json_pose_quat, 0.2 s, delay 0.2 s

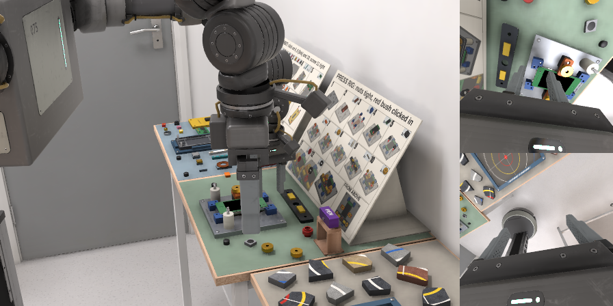R 488 -384 342, 0 0 -100, 0 -100 0, 110. L 527 192 71, -1 0 -100, -93 -35 1, 42. Base. Camera 495 -1078 699, -4 92 -39, 100 2 -5
{"right": {"position": [0.488, -0.384, 0.342], "rotation": [0.000, 1.000, 0.000, 0.000], "gripper": 0.110}, "left": {"position": [0.527, 0.192, 0.071], "rotation": [0.003, 0.823, -0.568, -0.003], "gripper": 0.042}, "base": [0.000, 0.000, 0.000]}

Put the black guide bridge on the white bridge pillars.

{"right": {"position": [0.487, -0.385, 0.342], "rotation": [0.000, 1.000, 0.000, 0.001]}, "left": {"position": [0.585, 0.231, 0.043], "rotation": [0.001, 0.793, -0.609, 0.002]}}
